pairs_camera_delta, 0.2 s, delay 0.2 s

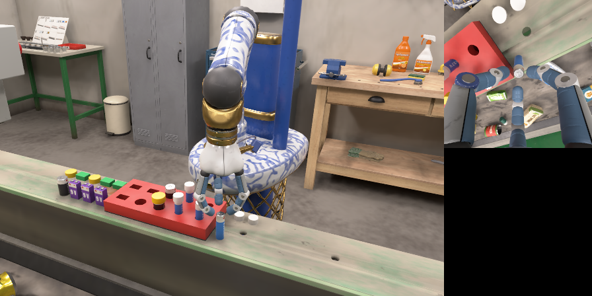R -4 121 737, -2 91 41, 12 41 -90, 30, tips 0 -23 146, 20 11 147, -20 11 147. Base. Camera 492, 2 -91 -40

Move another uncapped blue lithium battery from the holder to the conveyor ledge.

position x=-38 y=-22 z=+20 rotation rx=+0.1 ry=+0.0 rz=+0.0 grip=+1 thumb thumb_x=+0 thumb_y=+0 thumb_z=+0 index index_x=+1 index_y=+1 index_z=+0 middle middle_x=-1 middle_y=+1 middle_z=+0 | base forward=+0 left=+0 turn_left=+0.0
